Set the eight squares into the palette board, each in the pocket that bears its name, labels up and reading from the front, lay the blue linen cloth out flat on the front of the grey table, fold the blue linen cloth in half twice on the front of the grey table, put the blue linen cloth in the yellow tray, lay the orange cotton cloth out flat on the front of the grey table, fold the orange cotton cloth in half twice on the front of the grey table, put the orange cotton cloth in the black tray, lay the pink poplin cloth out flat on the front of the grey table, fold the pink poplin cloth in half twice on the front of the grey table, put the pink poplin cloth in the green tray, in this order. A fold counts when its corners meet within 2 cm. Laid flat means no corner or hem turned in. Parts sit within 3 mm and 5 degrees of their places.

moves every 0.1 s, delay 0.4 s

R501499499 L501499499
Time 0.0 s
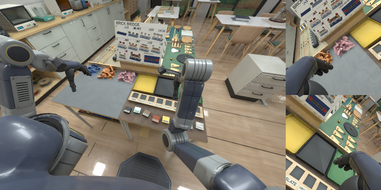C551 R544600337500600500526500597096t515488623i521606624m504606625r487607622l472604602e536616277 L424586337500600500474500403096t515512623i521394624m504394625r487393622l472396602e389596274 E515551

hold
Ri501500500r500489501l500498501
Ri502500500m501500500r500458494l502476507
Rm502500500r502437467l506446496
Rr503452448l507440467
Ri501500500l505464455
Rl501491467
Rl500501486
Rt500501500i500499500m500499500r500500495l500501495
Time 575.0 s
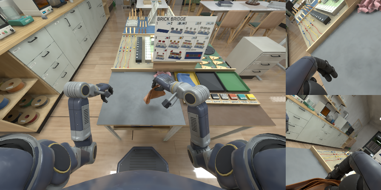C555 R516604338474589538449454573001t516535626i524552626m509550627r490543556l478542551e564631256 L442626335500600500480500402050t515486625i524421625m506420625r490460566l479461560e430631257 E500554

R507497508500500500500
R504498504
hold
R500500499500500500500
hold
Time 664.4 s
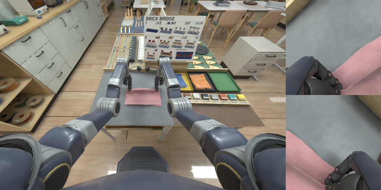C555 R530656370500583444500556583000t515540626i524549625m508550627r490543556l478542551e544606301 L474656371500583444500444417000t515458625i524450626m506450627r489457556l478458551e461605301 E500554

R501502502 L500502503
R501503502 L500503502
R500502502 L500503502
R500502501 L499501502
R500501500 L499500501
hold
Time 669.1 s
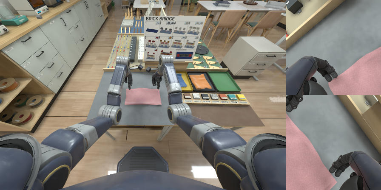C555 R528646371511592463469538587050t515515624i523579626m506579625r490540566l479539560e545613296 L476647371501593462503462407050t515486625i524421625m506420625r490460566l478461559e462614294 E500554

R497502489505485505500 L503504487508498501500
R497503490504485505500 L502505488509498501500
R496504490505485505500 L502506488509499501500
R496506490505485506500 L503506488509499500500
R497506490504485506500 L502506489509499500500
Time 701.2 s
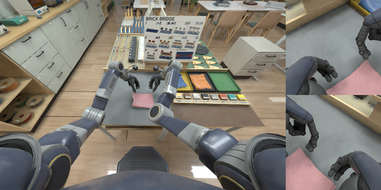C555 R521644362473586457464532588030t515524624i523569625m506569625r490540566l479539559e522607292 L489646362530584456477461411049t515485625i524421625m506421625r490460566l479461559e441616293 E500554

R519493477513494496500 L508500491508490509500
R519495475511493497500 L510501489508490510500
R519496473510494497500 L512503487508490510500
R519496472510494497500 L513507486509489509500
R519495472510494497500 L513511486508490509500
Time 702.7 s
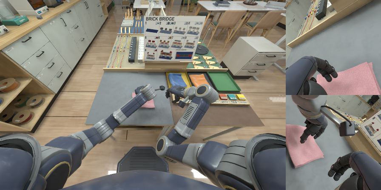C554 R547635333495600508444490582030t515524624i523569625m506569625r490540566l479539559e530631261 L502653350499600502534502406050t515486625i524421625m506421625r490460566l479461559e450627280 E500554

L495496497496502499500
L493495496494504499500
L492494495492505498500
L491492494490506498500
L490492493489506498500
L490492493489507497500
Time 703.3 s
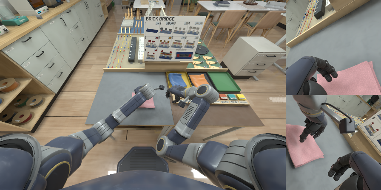C554 R547634333495600508444490582030t515524624i523569625m506569625r490540566l479539559e531631261 L501652350500600498533499406050t515486625i524421625m506421625r490460566l479461559e450627280 E500554

L489491494489507497500
L489492495489507498500
L489494496490506498500
L490495496491505498500
L490496494493504498500
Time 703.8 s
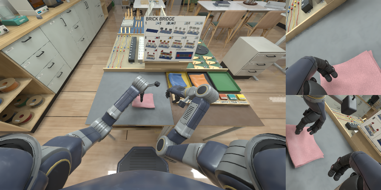C554 R547634333495600508444490582030t515524624i523569625m506569625r490540566l479539559e531631261 L496649346503598480521480404050t515486625i524421625m506421625r490460566l479461559e448625282 E500554

L489499491496502499500e492500498
L488502489
L489506490
L492511492
L496515494
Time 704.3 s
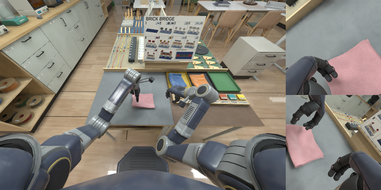C555 R547634333495600508444490582030t515524624i523569625m506569625r490540566l479539559e531631261 L491646343504593463510463408050t515486625i524421625m506421625r490460566l479461559e446623285 E500554

L499517495
L500516496
L500515496
L500512497
L500508497
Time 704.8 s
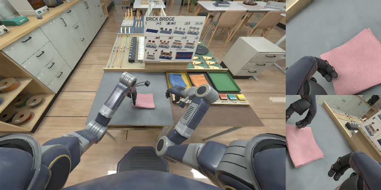C554 R547635333495600508444490582030t515524624i523569625m506569625r490540566l479539559e531631261 L486650339504592462509461408050t515486625i524421625m506421625r490460566l479461559e443627279 E500554

L500504498
hold
hold
Lm500499501
hold
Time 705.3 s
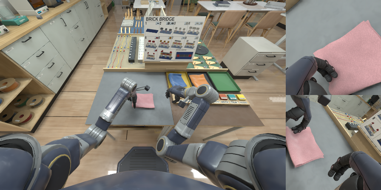C554 R547635333495600508444490582030t515524624i523569625m506569625r490540566l479539559e531631261 L486658337504592462510461408049t515486625i524421625m506421625r490460566l479461559e442629274 E500554

hold
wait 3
L500496499
L500492499
L500487500
L500484500
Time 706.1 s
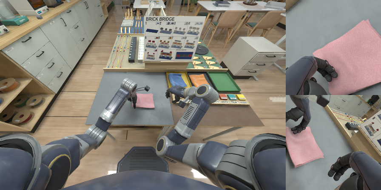C554 R547635333495600508444490582030t515524624i523569625m506569625r490540566l479539559e531631261 L486658337504592462510462408050t515486625i524421625m506421626r490460566l479461559e442629274 E500554

L502483501501500500500
L504485502502499501500
L507490505506497501500
L510496506509495502500
L512500507510494502500
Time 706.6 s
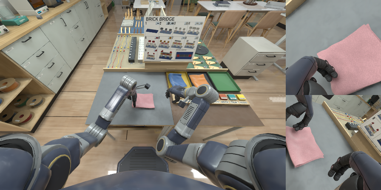C554 R547635333495600508444490582030t515524624i523569625m506569625r490540566l479539559e531631261 L486652337504592462510462408050t515486625i524421625m506420626r490460566l479461559e443628276 E500554

L513502508510494502500
L513502508510494502500
L513501509510494502500
L512501508510495502500
L511501507509496502500
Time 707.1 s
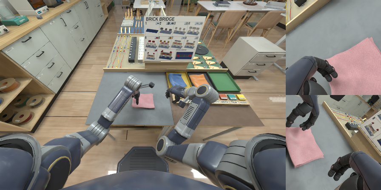C554 R547635333495600508444490582030t515524624i523569625m506569625r490540566l479539559e531631260 L491649341503597475518475405050t515486625i524421625m506420626r490460566l479461559e445628278 E500554

L508501505507496501500
L505500504505497500500
L502499502
hold
hold
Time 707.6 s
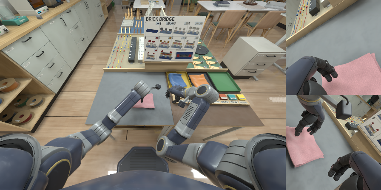C554 R547635333495600508444490582030t515524624i523569625m506569625r490540566l479539559e531631260 L497651347501600492528492404050t515486625i524421625m506420626r490460566l479461559e448627278 E500554

hold
L501501499501500501500
L502502500501499501500
L503504500501499500500
L503505501502498500500
L504506502503498501500
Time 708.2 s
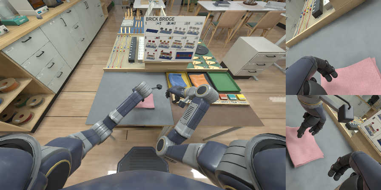C554 R547635333495600508444490582030t515524624i523569625m506569625r490540566l479539559e531631260 L498651348501600496530495405050t515486625i524421625m506420626r490460566l479461559e448627279 E500554

L505506503503498501500
L505507502502498501500
L505508501502498500500
L503509501
L500509500
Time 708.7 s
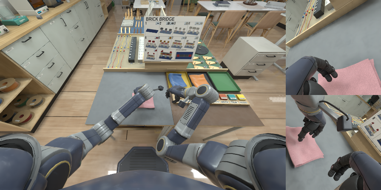C554 R547635333495600508444490582030t515524624i523569625m506569625r490540566l479539559e531631260 L500654349500600499532499405050t515486625i524421625m506420626r490460566l479461559e450627279 E500554

L499508499
L499507499
L500506499
L500505499
hold
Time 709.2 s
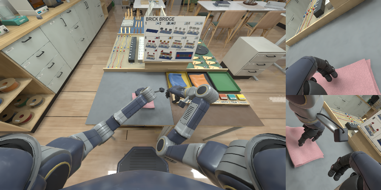C554 R547635333495600508444490582030t515524624i523569625m506569625r490540566l479539559e531631260 L502658350500600501534501406050t515486625i524421625m506420626r490460566l479461559e451628278 E500554

hold
Lm500500499
hold
L500499499500501500500
R499500496501500501500 L500499497500503500500e496500501
R499500492502500502500 L500499495500506500500
R500500490503500502500 L500499494500508500500
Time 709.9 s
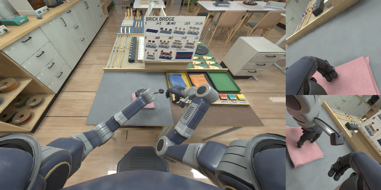C554 R547635333495600508444490582030t515524624i523569625m506569625r490540566l479539559e531631261 L502661350500600501534501406050t515486625i524421625m506420625r490460566l479461559e450628277 E500554

R500501489503500502500 L500499493500509500500
R500501488503500502500 L500500493500510500500
R500500488503500502500 L500500493500511500500
R500501487504500503500 L500500492500512500500
R501499488505500502500 L500500491500513500500
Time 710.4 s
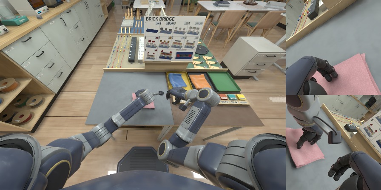C555 R547635330492599512444486582030t515524624i523569625m506569625r490540566l479539559e532632256 L502661348500600501525501403050t515486625i524421625m506420625r490460566l479461559e448629276 E500554

R504497490506500501500 L501499491500513500500
R501500487505500503500e563499454 L501500491500513500500
R499503483504500504500 L501500490500514500500
R498504480503500505500 L501499489500515500500
R498502483504499504500 L500499489500515500500
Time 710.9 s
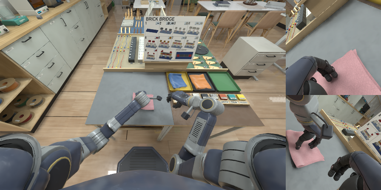C554 R547635325489597519445478581030t515524624i523569625m506569625r490540566l479539559e544637242 L502661344500600501503501400050t515486625i524421625m506420625r490460566l479461559e445632270 E500554

R499502485505500504500 L499499490500515500500
R500502485505500503500e518479464 L499500489500515500500
R500502484505500503500 L499500488500515499500
R500502484505500504500 L500501488500516499500
R500502485505500504500 L501500488500516500500
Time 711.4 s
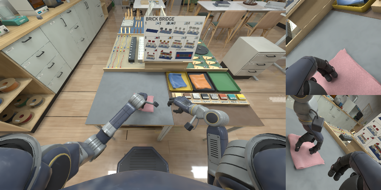C554 R547636317482595526446468578030t515524624i523569625m506569625r490540566l479539559e570631218 L503661339500600501475501403050t515486625i524421625m506420625r490460566l479461559e442634263 E500554

R500502486505500503500 L500500489500516500500
R500503486505500503500 L499500489500516500500
R499504486505500503500 L499500489500516500500
R499504485505501503500 L500500488500516500500
R497505485505501503500 L500500488500516500500e496500497
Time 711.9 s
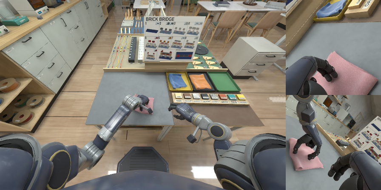C554 R547637309476591535449457575030t515524624i523569625m506569625r490540566l479539559e576620200 L503661333500600501448501415050t515486625i524421625m506420625r490460566l479461559e441635256 E500554

R495505486504501503500e493483483 L499500488500515500500
R495506487504501503500 L498500489500515500500
R496507487504501503500 L499500489500515500500
R495507487504500503500 L499500490500514500500t500500499
R494506488504500503500 L499499490500514500500
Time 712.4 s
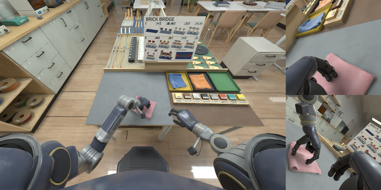C554 R546639302472585544453448571030t515524624i523569625m506569625r490540566l479539559e573609187 L503661328500600501425501434050t515486625i524421625m506420625r490460566l479461559e440636253 E500554

R494506489504500503500e484493492 L499500491499513500500
R495506490504501502500 L499501491499512500500t500501500
R495506490504501502500 L500500491500512500500
R496506490503500502500 L500499492500511500500
R496506491503500502500 L500499493500510500500
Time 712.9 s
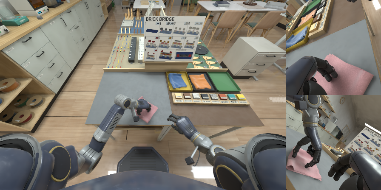C554 R543642296468580551457440568030t515524624i523569625m506569625r490540566l479539559e565603180 L503661322501600501409501458050t515485624i524421625m506420625r490460566l479461559e439636252 E500554

R496506492503500502500 L499500493500510500500
R496505493503500502500 L499500494500509500500
R497504494502501502500 L499500495500507500500
R498502496 L500500497500504500500
R499501498500500500500
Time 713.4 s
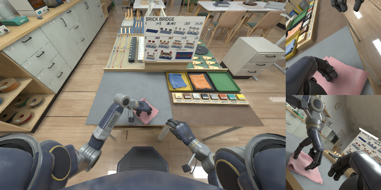C554 R541646291466575556461434564030t515524624i523569625m506569625r490540566l479539559e556601177 L503661318501600501403501478050t515486624i524421625m506420625r490460566l479461559e438635254 E500554

L500499499
hold
Li499500500
hold
R500500500
hold
